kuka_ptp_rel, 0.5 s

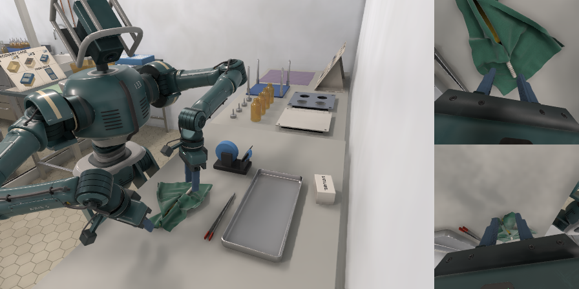R joints 72 59 -68 102 106 -85 -64, 432 -212 931, -12 44 -89, -96 -26 0, 36. L joints 102 19 -103 102 -78 72 -35, 405 -1 923, -2 -12 -99, -90 43 -3, 46. Torso joints 353. Base. Camera 933 -485 1440, -57 67 -48, 77 63 -5

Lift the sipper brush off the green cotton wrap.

R: PTP_REL {A1 1.60, A2 -1.93, A3 -1.57, A4 4.48, A5 -5.30, A6 -0.81, A7 6.69}
R: GRIP(32.4)
L: PTP_REL {A1 0.32, A2 1.79, A3 -0.15, A4 2.30, A5 -0.79, A6 -2.76, A7 15.63}
L: GRIP(33.4)
